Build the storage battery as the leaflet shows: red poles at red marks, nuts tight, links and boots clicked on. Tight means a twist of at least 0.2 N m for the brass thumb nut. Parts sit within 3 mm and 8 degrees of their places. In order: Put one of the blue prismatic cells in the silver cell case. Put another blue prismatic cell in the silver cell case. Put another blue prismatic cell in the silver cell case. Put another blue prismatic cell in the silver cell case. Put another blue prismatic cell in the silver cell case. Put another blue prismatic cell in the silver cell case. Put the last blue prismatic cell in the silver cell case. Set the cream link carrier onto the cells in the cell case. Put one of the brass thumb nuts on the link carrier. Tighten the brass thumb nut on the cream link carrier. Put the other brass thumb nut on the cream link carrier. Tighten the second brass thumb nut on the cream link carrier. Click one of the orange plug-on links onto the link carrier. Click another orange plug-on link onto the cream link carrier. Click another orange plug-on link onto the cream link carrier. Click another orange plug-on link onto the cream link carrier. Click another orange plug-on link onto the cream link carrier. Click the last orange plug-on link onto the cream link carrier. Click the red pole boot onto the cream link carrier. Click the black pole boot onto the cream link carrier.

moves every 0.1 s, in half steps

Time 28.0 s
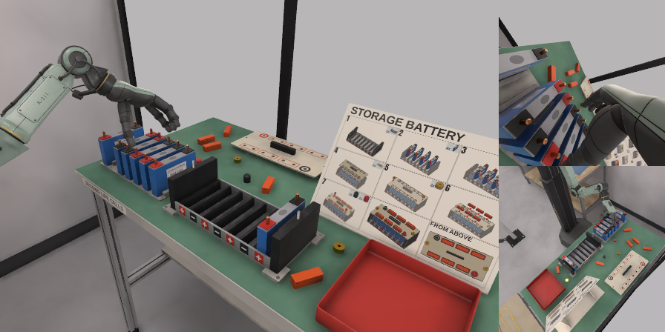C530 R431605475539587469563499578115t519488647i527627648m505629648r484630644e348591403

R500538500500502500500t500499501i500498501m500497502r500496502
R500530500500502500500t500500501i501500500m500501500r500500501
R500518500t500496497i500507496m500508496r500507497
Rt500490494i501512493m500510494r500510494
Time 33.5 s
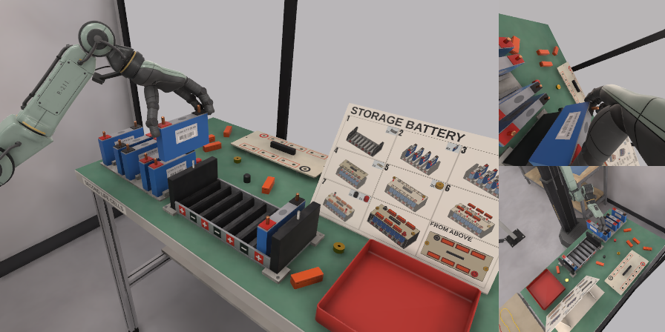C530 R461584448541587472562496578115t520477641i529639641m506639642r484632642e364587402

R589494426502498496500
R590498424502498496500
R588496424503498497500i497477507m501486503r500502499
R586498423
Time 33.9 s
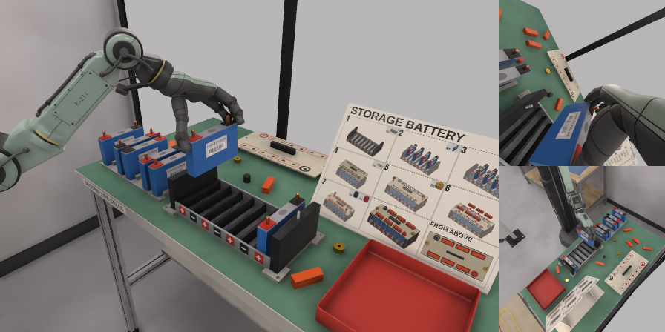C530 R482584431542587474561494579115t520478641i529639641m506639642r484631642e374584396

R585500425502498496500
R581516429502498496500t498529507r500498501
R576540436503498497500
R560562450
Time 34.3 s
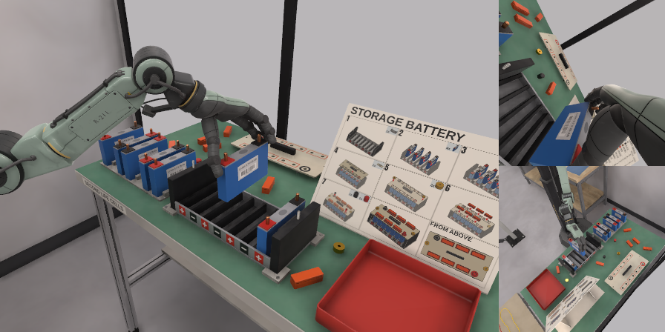C530 R500592415544587476560492580115t520477641i529638641m506638642r484630643e383581389

R535580467r500502499
R516576485
R501554498
R497528503r500498501
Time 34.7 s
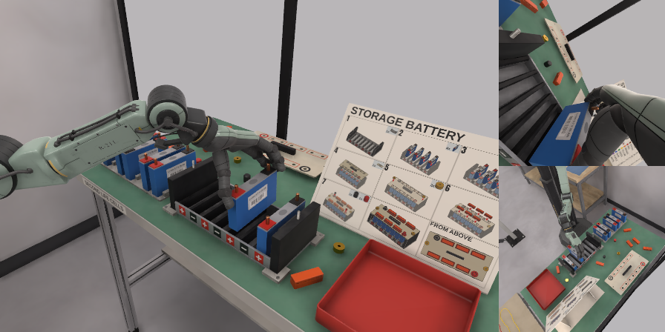C530 R504607412544587476560492580115t520477641i529638641m506638642r484632642e382582387

hold
hold
Rt498529506i496478506r500502499
R497496501
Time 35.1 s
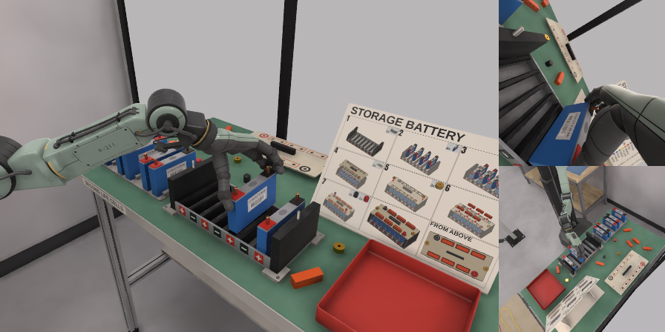C530 R504608412544586476560492580115t520477641i529638641m506638643r484630643e381582387

R497498503501500498500
R495502502504500495500r500498501
R495502502
hold
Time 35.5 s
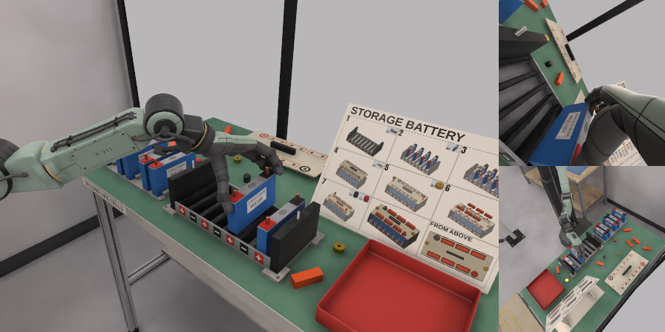C530 R503609412546586478559489580115t521477641i529639641m506638643r484630643e380583386

Rr500502499
hold
hold
Rt496528506i497477506r500498501
hold
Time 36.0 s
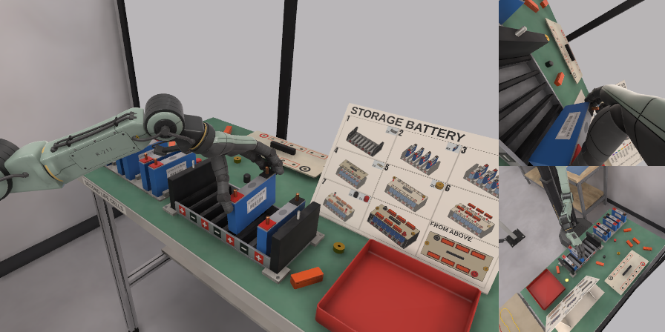C530 R503609413546586478559489580115t521477641i529639641m506638642r484631642e379583386

hold
Ri497477507r500502499
Rr499504499
Rr500502499
Rr500499500
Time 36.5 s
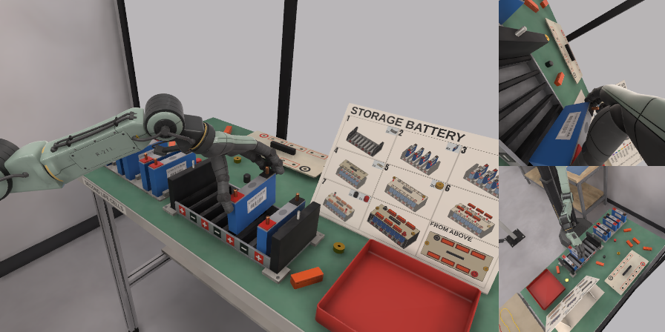C530 R503609413546586478559489580115t520477641i529639641m506638642r484633642e379583386

hold
R498500499r500498501
R498506499
R495506496
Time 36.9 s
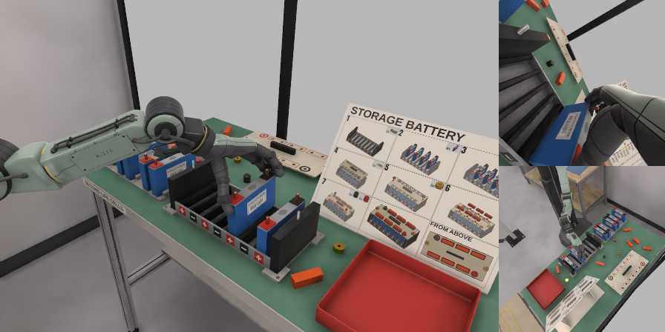C530 R503610412546586478559489580115t520477641i529639641m506638642r484630643e379583386

R494502495m502486503r500502499
R495504496
R498510499499500502500
R497508501t497527506i497476507r500498501
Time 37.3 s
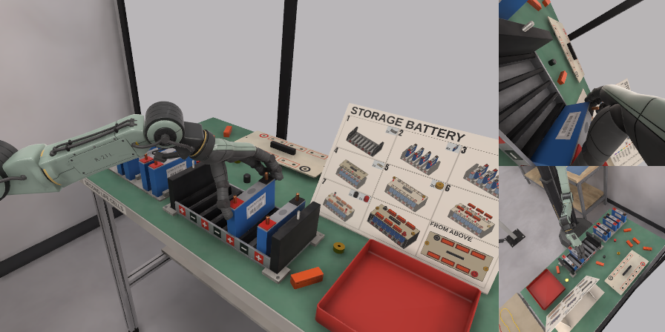C530 R503613412545586478560490580115t520478641i529639641m506639643r484632642e379584386

hold
hold
Rm502485503r500502499
R496496498
R499504502497500503500
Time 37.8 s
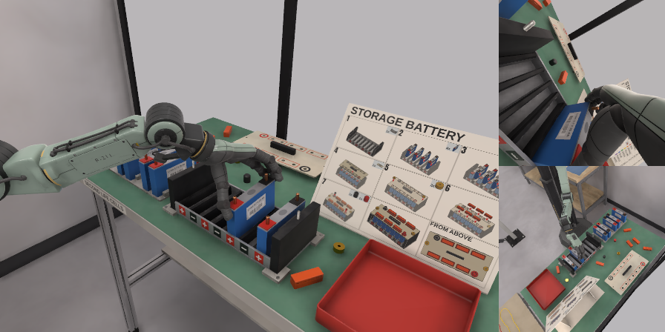C530 R503613412545586477560490580115t520478641i529639641m506639643r484632642e378584386

R504514506493500506500r500498501
R504520506493500506500
R500518504
R499508502497500501500i496476507r500502499
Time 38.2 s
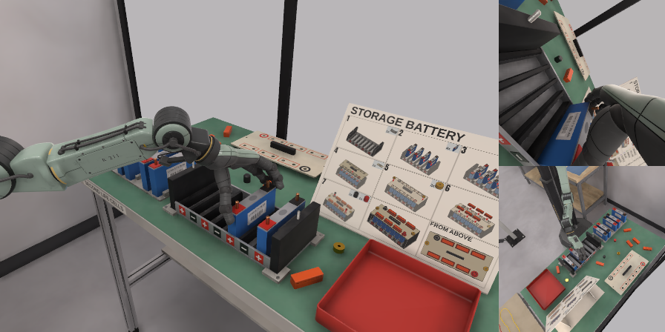C530 R504618413542587474560495580115t519477641i529639641m506638643r484630643e380582387

R497500501
Rt499526507
Rr500498500
R498502499t504523506i497481506m501488502r500498501
R499502497t498509503i499493503m500496501r500499500
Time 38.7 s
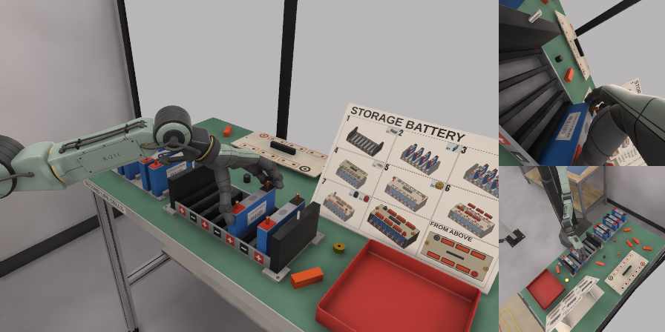C530 R504618413542587473560496580115t519477641i529638641m506638643r484630642e381582388

R498498499t499500500i500501500m500501500r500502500
R500482500i500500499m500501499r500503499
R500464500t499499499i500500499r500503499
R500454500t500499499i499500499m500500499r500502498
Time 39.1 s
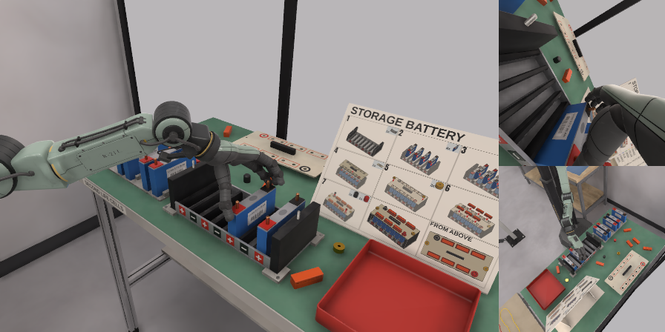C530 R504614413542587473560496580115t519476641i529640640m506640642r484633642e381582388

R499460502t500498498i500503498m500503498r500503498
R499476502t500493496i499506495m500506495r500509494
Rt500493497r500512492
Rt501494497i499502498r500509493
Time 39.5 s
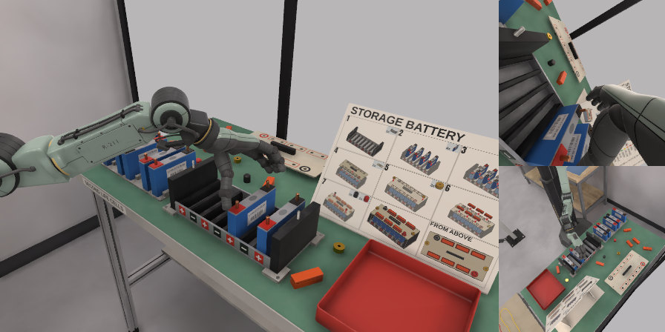C530 R504609413542587473560495580115t518469637i528645635m506645637r484642635e383581388

hold
hold
hold
Rm499500500
R502502501
